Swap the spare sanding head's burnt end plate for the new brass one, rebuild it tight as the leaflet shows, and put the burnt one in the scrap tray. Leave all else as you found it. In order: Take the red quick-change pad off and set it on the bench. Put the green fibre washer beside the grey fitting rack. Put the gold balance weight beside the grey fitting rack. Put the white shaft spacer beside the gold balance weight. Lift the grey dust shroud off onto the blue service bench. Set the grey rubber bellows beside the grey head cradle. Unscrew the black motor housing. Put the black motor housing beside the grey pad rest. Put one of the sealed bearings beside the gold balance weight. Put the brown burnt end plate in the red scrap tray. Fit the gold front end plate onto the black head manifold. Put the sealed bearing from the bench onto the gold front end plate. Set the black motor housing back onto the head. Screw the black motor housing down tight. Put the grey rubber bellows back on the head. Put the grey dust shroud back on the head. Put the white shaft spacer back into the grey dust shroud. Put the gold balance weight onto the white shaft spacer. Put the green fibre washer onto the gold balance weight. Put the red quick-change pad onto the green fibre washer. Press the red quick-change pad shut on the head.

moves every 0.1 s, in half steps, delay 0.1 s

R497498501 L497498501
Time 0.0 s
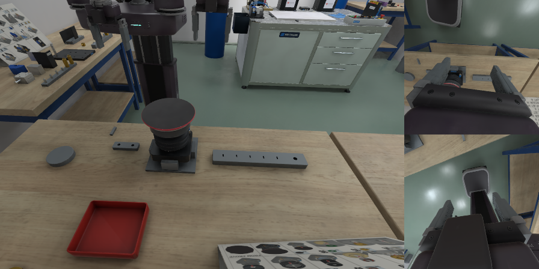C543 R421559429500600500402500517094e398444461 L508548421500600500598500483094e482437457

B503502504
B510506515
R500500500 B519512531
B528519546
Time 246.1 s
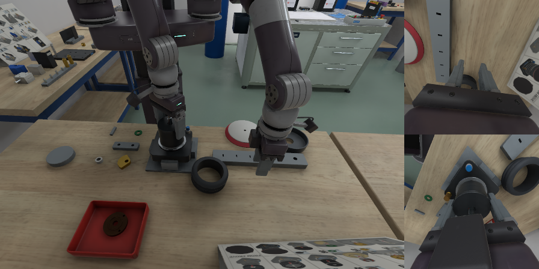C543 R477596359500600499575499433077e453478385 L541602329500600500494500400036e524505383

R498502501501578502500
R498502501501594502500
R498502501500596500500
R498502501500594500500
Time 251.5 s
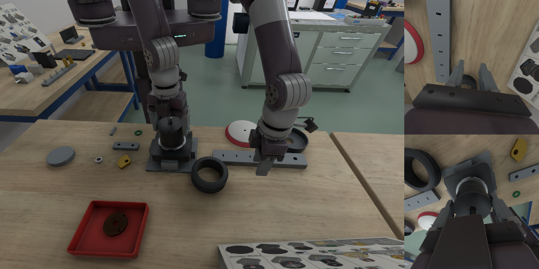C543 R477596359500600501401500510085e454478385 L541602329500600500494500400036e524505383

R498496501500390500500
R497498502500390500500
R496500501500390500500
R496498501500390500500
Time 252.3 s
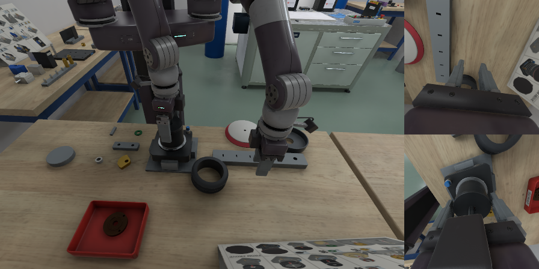C543 R477596359499600500496500400085e454478385 L541603329500600500494500400036e524505383

R498500501500390500500
R498500501500390500500
R498500501499390498500
R498498501499390498500
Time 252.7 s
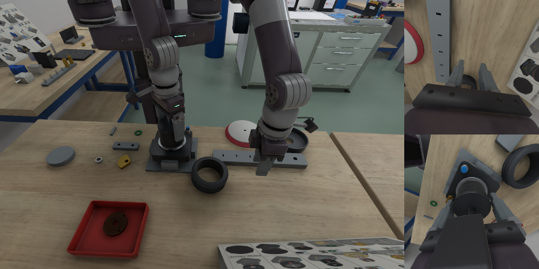C543 R477596359499600500570500429085e454478384 L541602329500600500494500400036e524505383

R498498501500390500500
R498498501500390500500
R498500501500398500500
R498500501500434500500
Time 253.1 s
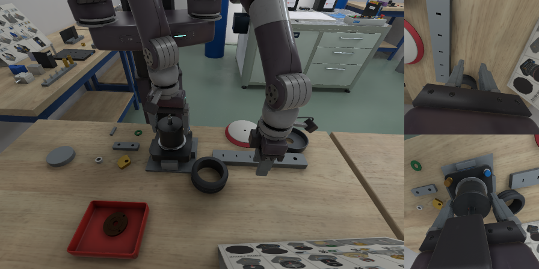C543 R477596359500600500600500502085e454478384 L541602329500600500494500400036e524505383

hold
hold
R498498501499500498460
R498498501499500498460
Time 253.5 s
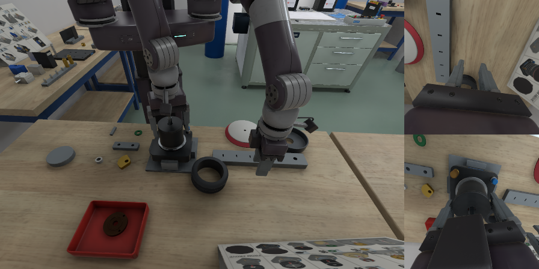C543 R477596358500600500595500531085e454478384 L541603329500600500494500400036e524505383

R497498502500500500460
R500498503500502500490
R500498503500502500490
R500498503500500500490
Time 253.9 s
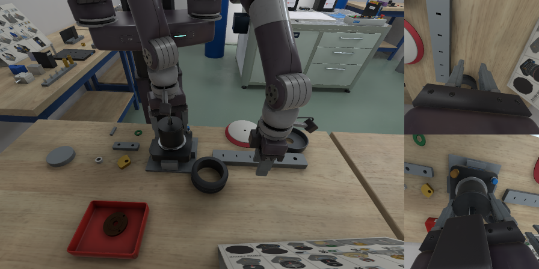C543 R477596358500600500595500531077e454478384 L541603329500600500494500400036e524505383

hold
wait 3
R500498503500542500500
R500498503500586500500
R500498503500604500500
